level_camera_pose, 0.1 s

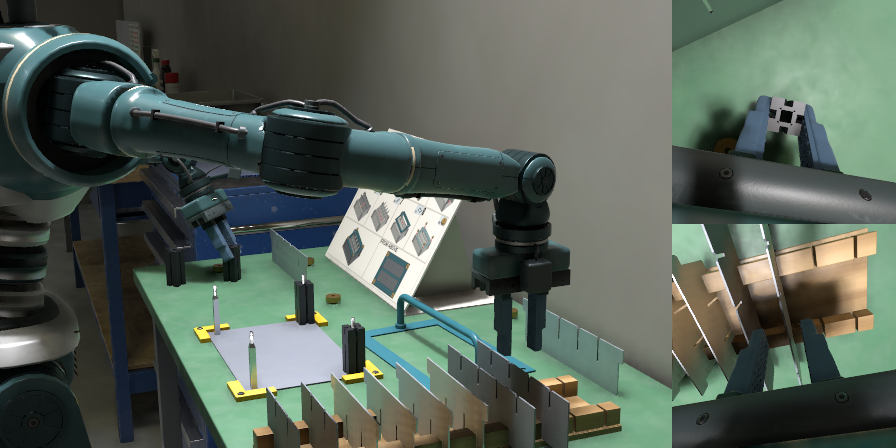R 217 417 1111, 0 100 0, 94 0 33, 32. L -218 473 1793, 45 88 -15, -33 0 -94, 26. Base. Camera 529, -1 23 97, 100 3 0
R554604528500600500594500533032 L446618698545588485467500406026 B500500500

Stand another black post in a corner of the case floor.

L446618698545588485467500406001
